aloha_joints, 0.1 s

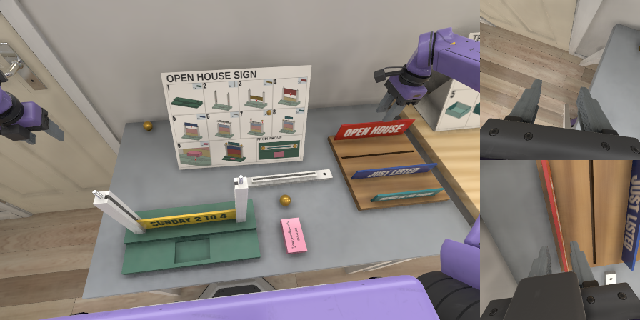R joints 121 46 26 55 108 87 -126, 582 -521 892, 0 0 -100, -100 -1 0, 32. L joints 150 64 22 97 -61 -76 -129, 545 466 943, 28 15 -95, 17 -98 -11, 54. Torso joints 680. Base. Head -6 56. Camera 121 -7 1384, 56 -6 -83, -10 -99 0
[2.624, 1.110, 0.380, 1.695, -1.068, -1.331, -2.244, 0.58, 2.106, 0.795, 0.448, 0.954, 1.878, 1.513, -2.199, 0.34, 0.680, 0.000, 0.000, 0.000, -0.103, 0.977]

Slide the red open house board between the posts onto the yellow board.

[2.624, 1.110, 0.380, 1.695, -1.068, -1.331, -2.244, 0.58, 2.100, 0.797, 0.450, 0.956, 1.879, 1.504, -2.194, 0.34, 0.680, 0.000, 0.000, 0.000, -0.103, 0.977]
